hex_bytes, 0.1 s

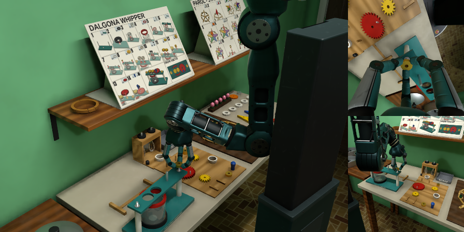R 19 742 1089, 0 100 0, -15 0 -99, 21, tips 0 -16 152, 17 10 151, -18 10 152. Base. Camera 1698, 0 45 89, 100 0 0

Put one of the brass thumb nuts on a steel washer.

7FD7FD812800800800F53800800800800800800800800800800800800
